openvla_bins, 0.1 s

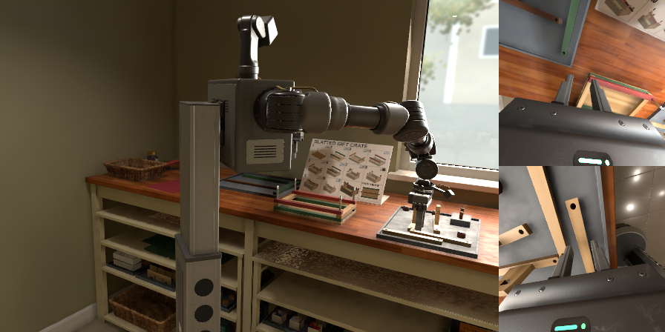R 603 211 1381, -3 98 19, -53 15 -83, 34. L 196 -51 1873, -3 98 19, 90 11 -42, 33. Base. Camera 515, 3 -98 -19

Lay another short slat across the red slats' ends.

127 133 130 128 126 128 79 128 128 128 128 128 128 77 128 128 128
